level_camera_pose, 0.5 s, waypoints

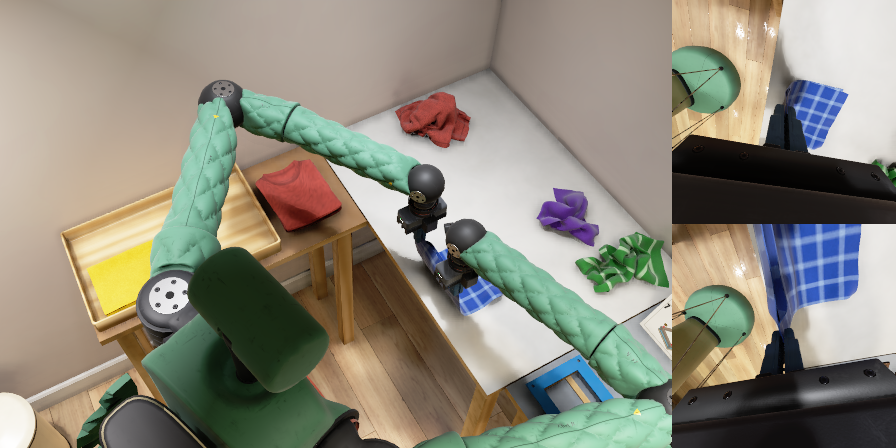R 230 1463 834, 0 100 0, 88 0 47, 4. L 154 1462 984, 0 100 0, 89 0 46, 3. Base. Camera 1620, -3 82 57, 100 4 0
R558866458500600500588500547004 L538866496500600500589500546003 B500500500

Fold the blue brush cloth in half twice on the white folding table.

R563848461500600500588500547006 L543848498500600500589500546001
